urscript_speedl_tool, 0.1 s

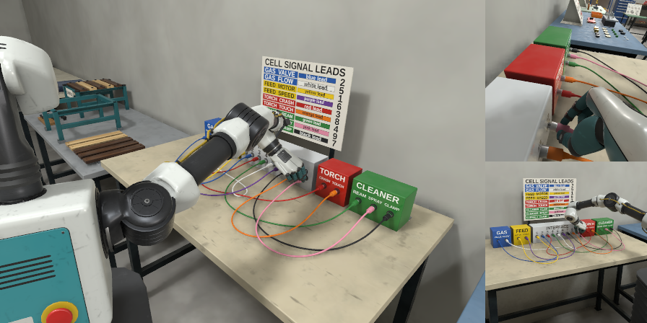R 213 529 1011, 42 87 27, 55 0 -84, 1, tips 14 36 124, 16 59 125, 6 45 63, -10 43 56, -22 41 51. Base. Camera 587, 0 42 91, 100 -1 0

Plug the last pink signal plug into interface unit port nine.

speedl(in_tool([0.007, 0.004, -0.004, 0.07, 0.04, -0.09]), a=5)
rq_move(255)
set_thumb([0.000, 0.000, 0.000])
set_index([0.000, 0.000, 0.000])
set_middle([0.000, 0.000, 0.000])
set_ring([0.000, 0.000, 0.000])
set_little([0.000, 0.000, 0.000])
set_base([0.000, 0.000, 0.00])
